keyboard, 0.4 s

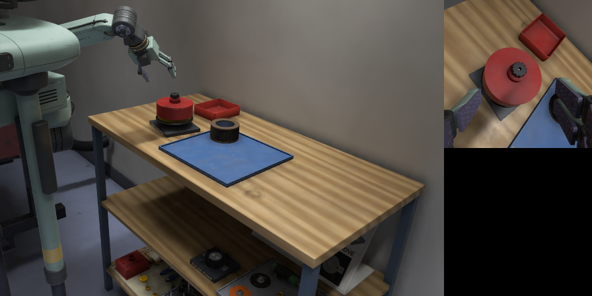R -192 384 1425, 34 77 55, 94 -33 -11, 84. Base. Camera 607, 2 41 91, 100 -5 0

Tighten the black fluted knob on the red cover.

esc
